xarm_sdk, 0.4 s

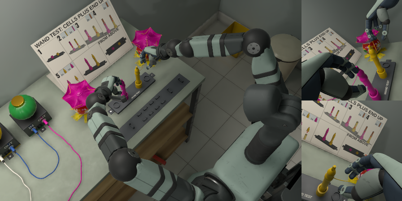R 623 -77 992, 11 34 -93, 97 -23 3, 24, tips 12 21 104, 20 57 105, 5 57 105, -8 34 55. L 616 85 994, -6 -43 -90, -78 58 -23, 24, tips 13 -20 105, 20 -57 105, 5 -58 105, -8 -34 55. Base. Camera 53 430 2010, 37 -34 -87, -71 -70 -3
right.set_servo_cartesian([622.6, -76.9, 992.2, 178.1, -20.9, 77.3])
right.set_gripper_position(249)
right.move_thumb(12.3, 21.0, 104.4)
right.move_index(20.3, 57.5, 105.4)
right.move_middle(5.0, 57.0, 105.3)
right.move_ring(-8.2, 33.9, 54.6)
left.set_servo_cartesian([616.2, 84.8, 993.6, -165.9, -21.7, -131.8])
left.set_gripper_position(258)
left.move_thumb(12.9, -20.4, 104.9)
left.move_index(20.1, -57.4, 105.5)
left.move_middle(5.5, -57.5, 105.2)
left.move_ring(-8.3, -33.9, 54.9)
base.move(0.0, 0.0, 0.0)

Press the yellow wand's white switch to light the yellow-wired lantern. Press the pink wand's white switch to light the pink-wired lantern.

right.set_servo_cartesian([613.5, -89.2, 964.3, 177.9, -38.6, 74.0])
right.set_gripper_position(138)
right.move_thumb(12.4, 26.0, 104.4)
right.move_index(20.3, 51.0, 105.4)
right.move_middle(5.0, 52.0, 105.3)
right.move_ring(-8.2, 33.8, 55.5)
left.set_servo_cartesian([609.0, 94.2, 967.5, -163.7, -38.7, -110.5])
left.set_gripper_position(122)
left.move_thumb(12.9, -27.5, 104.9)
left.move_index(20.1, -51.4, 105.5)
left.move_middle(5.5, -52.5, 105.2)
left.move_ring(-8.3, -33.9, 55.1)
base.move(0.1, 0.1, 0.0)
